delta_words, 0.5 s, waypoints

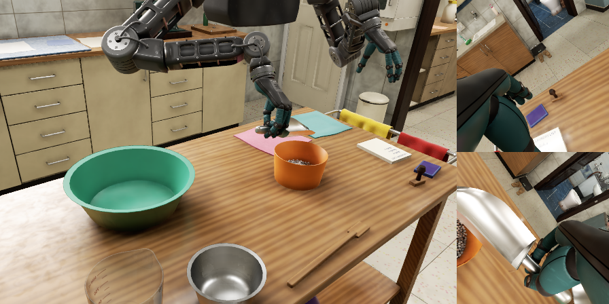R 128 412 904, -22 96 -19, 74 4 -67, 0, tips 15 44 123, 22 60 123, 6 33 82, -12 59 123. L 484 315 1176, 0 100 0, -64 0 77, 96, tips 15 12 123, 21 -106 124, 4 -106 125, -13 -107 122. Camera 602, 2 47 88, 100 -5 0

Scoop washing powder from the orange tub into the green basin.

R right 13 up 23 away 11 tipnear 12 ccw 1 tipleft 15t495505498i499493497m500504508r501493497 L right 0
